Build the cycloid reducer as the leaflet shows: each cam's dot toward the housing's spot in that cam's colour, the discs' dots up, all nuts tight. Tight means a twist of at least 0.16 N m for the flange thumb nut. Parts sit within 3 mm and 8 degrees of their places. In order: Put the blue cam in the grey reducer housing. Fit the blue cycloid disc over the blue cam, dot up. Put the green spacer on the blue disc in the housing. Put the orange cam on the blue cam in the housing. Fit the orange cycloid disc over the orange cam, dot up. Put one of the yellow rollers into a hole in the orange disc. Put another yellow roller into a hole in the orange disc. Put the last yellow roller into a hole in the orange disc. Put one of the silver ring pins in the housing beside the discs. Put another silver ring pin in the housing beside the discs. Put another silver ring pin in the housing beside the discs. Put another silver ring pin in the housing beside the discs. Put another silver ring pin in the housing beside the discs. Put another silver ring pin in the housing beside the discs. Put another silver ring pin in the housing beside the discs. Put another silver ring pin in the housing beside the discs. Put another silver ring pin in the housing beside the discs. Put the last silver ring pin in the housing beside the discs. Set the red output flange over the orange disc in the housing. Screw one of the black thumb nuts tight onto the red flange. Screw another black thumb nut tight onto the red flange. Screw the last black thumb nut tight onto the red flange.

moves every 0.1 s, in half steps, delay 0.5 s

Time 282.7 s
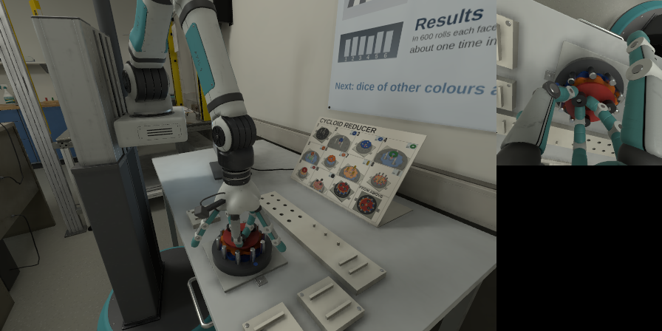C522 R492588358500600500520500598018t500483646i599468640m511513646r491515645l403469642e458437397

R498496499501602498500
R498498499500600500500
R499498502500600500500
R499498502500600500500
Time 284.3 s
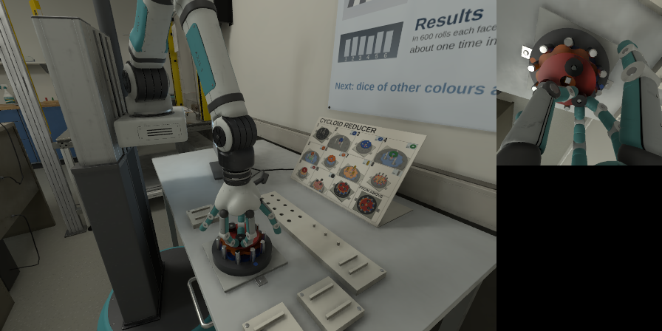C522 R492588358500600500484500401018t500483646i589471645m510514646r490514646l403468642e458437397

R498498501500600500500
R498498501500600500500
R499498502500598500500t500514492m491489492r506490494l499500499
R499498502500586500500t500503499m498497499r502497499l499500500
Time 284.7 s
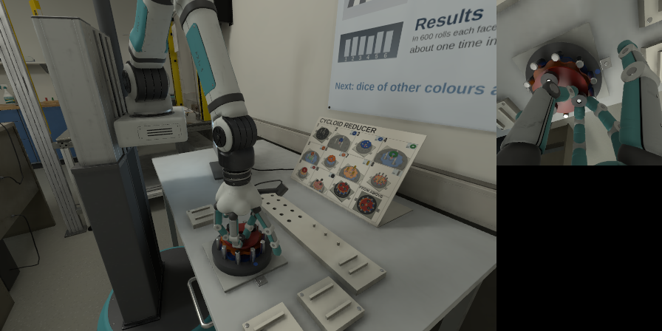C522 R492588358500600500420500440018t500483646i589471645m510514646r490514646l403468642e458437396

R499498502500564500500t500499500m501500500r500501500
R499498502498534499500m500501500l499499499
R499498502498502499500t500500499m500501499r499500499
R498498501500466500500t500500499r499500499l501500500
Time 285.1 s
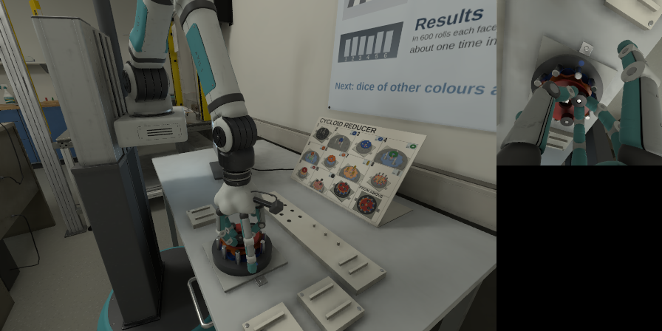C522 R492588358500600500401500512018t500483646i589471645m510514646r490514646l403468642e458437396

R498498501500436500500t500497499i502500499m502503499r497503499l499500500
R500498500500414500500t500496500m502504500r497504500l498500499
R499498502500404500500m502503500r498503500
R499498502500400500500i507497496r499501501l495499497
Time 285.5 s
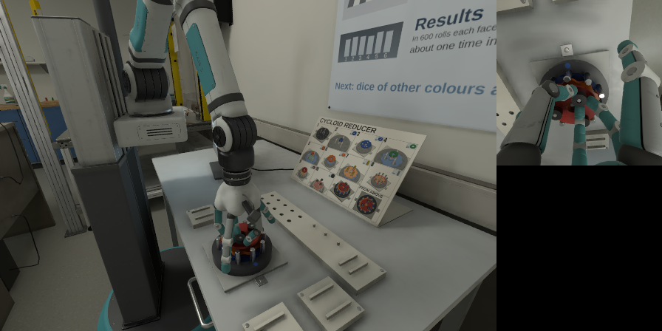C522 R492588358500600500418500557022t500481647i589471645m512515647r490516646l403468642e458437397

R498498501500400500500i513495492m501501500l491497493
R498498499500400500500i513496492r500500501
R498498499500400500500i513496491l493497494
R499498502500400500500t500499500i511497492l493498494
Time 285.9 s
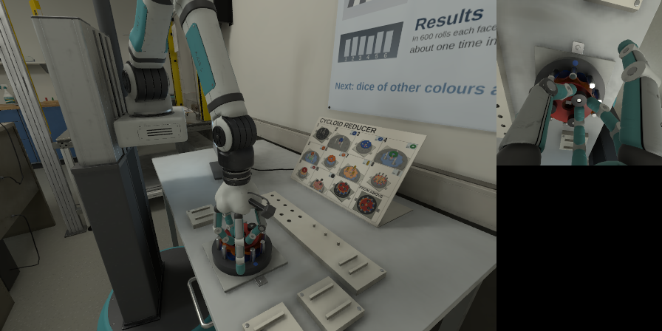C522 R492588358500600500402500517027t500479646i590471645m513517646r487518645l402468641e458437397

R499498502500400500500i509497493
R499498502500400500500l496499496
R500498500500400500500i502499498
R498498499500400500500
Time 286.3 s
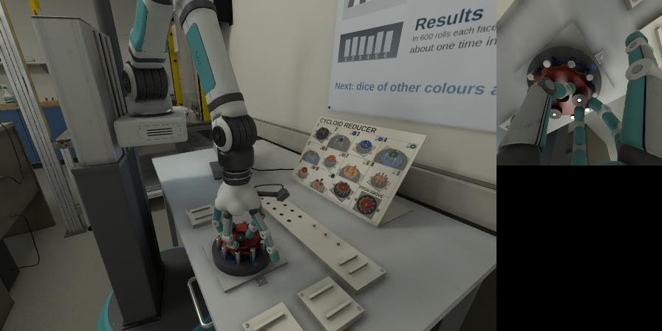C522 R492588358500600500417500444031t500477646i600467639m514519646r486519646l395466636e458437397

R498498501500400500500
R499498502500398500500
R499498502500398500500
R499498502500400500500
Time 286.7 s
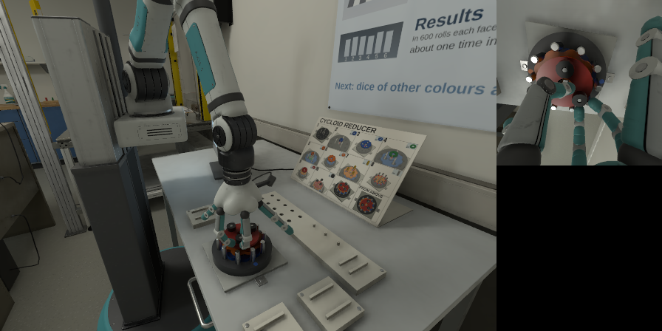C522 R492588358500600500479500402032t500476646i612464630m514519646r486519646l389464631e458437397

R498498501498400499500
R498498499498400499500
R500498500500400500500
R499500502500400500500
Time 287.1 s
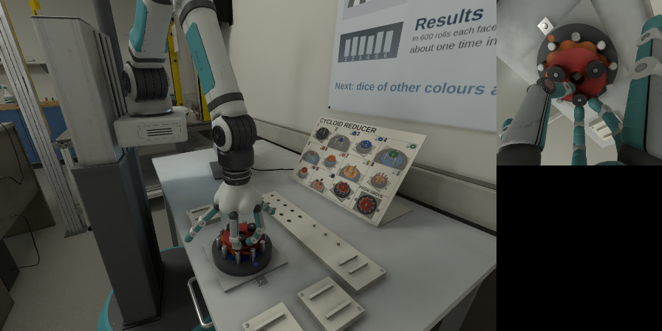C522 R492588358500600500554500416032t500476646i612463630m514519646r486519646l388464629e458437397

R499500502499400502500i501500499
R498498501499400502500
R499498502500400500500
R498498501500400500500
